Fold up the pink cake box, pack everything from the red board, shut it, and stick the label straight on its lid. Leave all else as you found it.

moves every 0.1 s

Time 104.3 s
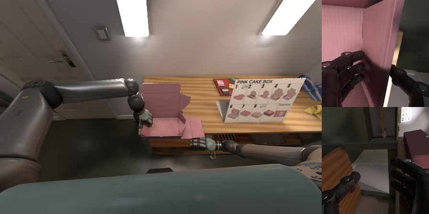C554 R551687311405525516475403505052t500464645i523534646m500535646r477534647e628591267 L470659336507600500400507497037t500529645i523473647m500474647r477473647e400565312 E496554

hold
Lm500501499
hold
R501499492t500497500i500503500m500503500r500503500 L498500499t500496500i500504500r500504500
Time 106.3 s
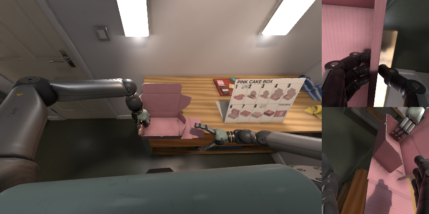C554 R554656311408537512485437577126t500425645i523574647m500574647r477574647e640564258 L468659336507600500400507497009t500513643i523486646m500486645r477486646e399561311 E496554

R498494519483503502500 Lt500501501i500501500m500498501r500501500
R498494519483503502500 Lt500501501i500500501
R497494520482503502500 Lm500499501
R496496518482503503500 Lt500501500r500501500
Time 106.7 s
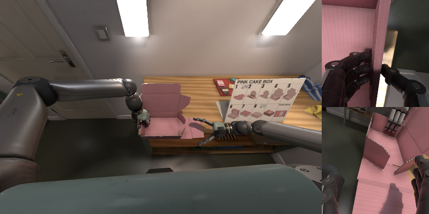C554 R554654321407537506492463593126t500425645i523574647m500574647r477574647e639568263 L468659336507600500400507497014t500516645i523485647m500484646r477485646e399561311 E496554

R494496519483503503500e493510517 Li500501499
R492496519483503502500 Lr500501500
R489496519482503502500 Lm500499500r500501500
R484498516484503502500
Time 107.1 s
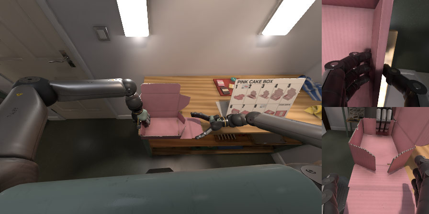C554 R551652329406534501497489599126t500425645i523574647m500574647r477574647e635572270 L468659336507600500400507497016t500517645i523485646m500484646r477484647e399561311 E496554

R477502511490502501500 Lt500499500i500501500r500501500
R478503505495501500500
R488502500498500500500
Li500501500r500501500
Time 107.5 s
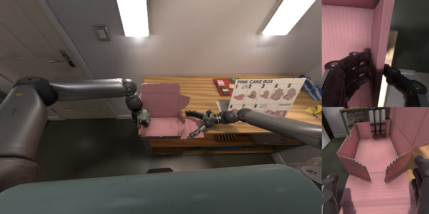C554 R543653332405533499499500600126t500425645i523574647m500574647r477574647e632577274 L468659336507600500400507497017t500518645i523484647m500483646r477484647e399561311 E496554

hold
hold
R499499499
Rt500489494i500512494m500512494r500512494
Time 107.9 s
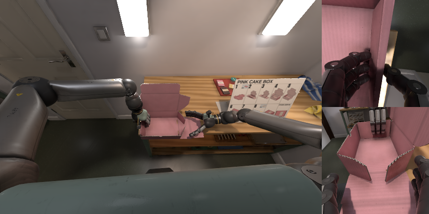C554 R543653332405533499499500600126t500424645i523574647m500574647r477574647e632577274 L468659336507600500400507497018t500518645i523484647m500483646r477484647e399561311 E496554

Rt500486492i500518491m500518491r500519490
Ri500516491m500516491
hold
hold
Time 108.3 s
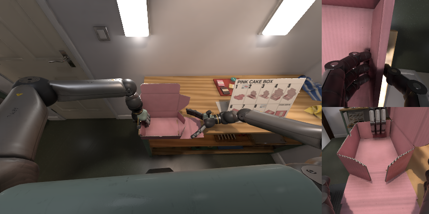C554 R543653332405533499499500600126t500412638i523591638m500591638r477592637e632577274 L468659336507600500400507497018t500518645i523484647m500483646r477484647e399561311 E496554

Ri500502499m500502499r500501499
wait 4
Rt500496497i500511491m500511491r500510492
Rt500495496r500511491
hold
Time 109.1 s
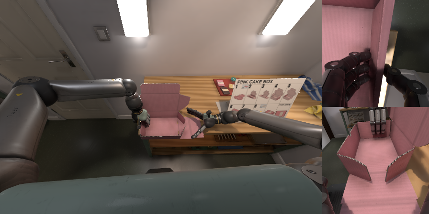C554 R543653332405533499499500600126t500408635i523600631m500600631r477599632e632577274 L468659336507600500400507497018t500518645i523484647m500483646r477484647e399561311 E496554

hold
Rt500499499i500501499
hold
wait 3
R487503499
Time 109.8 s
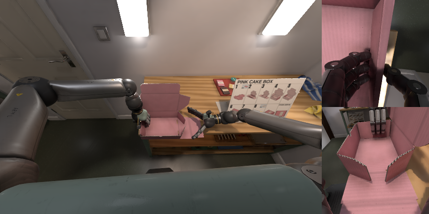C554 R543653332405533499499500600126t500406633i523603628m500603628r477603628e632577274 L468659336507600500400507497018t500518645i523484647m500483646r477484647e399561311 E496554

R476507499
R471508499
R473507499
R477506499
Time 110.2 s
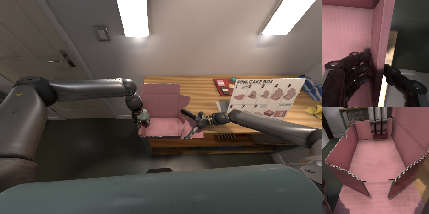C554 R531657332405532498498500600126t500406633i523603628m500603628r477603628e629582277 L468659336507600500400507497018t500518645i523484647m500483646r477484647e399561311 E496554

R480505499
R482505499
R484505499
R490502499
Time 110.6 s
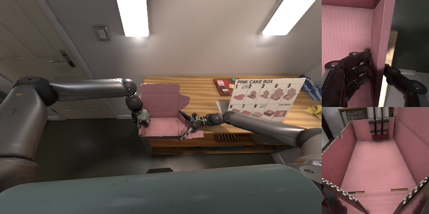C554 R524660332405532499499500600126t500406633i523604627m500603628r477603628e626586279 L468659336507600500400507497018t500518645i523484647m500483646r477484647e399561311 E496554

hold
hold
Ri500498502
Rt500502502i500492507m500495505r500495505
Rt500505504i500486511m500485511r500486511
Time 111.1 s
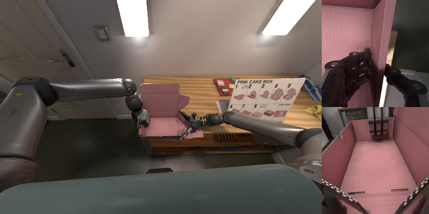C554 R524660332405532499499500600126t500406633i523603629m500602630r477601630e626586279 L468659336507600500400507497018t500519646i523484647m500483646r477484647e399561311 E496554

Ri500487510m500486510
Rt500506504i500492506
R498500498t500505504i501497503m500491506
Ri501498502m500489507
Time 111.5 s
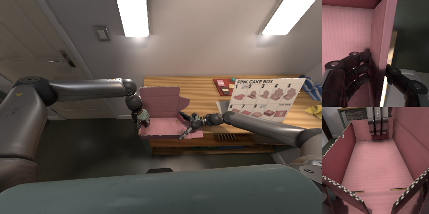C554 R524659333405532499499500600126t500409636i523597634m500592637r477590639e626586279 L468659336507600500400507497019t500520646i523484647m500483646r477484647e399561311 E496554

Rt500503502i501497502m500487508
hold
hold
hold
Rt500497498i500505496m500502499r500501499
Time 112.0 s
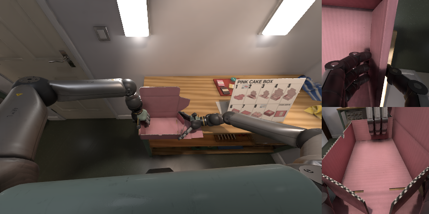C554 R524659333405533500500500600126t500410636i523595635m500590639r477590639e626586279 L468659336507600500400507497019t500520646i523484647m500483646r477484647e399561311 E496554

Rt500496497i500508494m500503498
Rt500495496i500508493
Ri500501499
Rt500499499m500496502
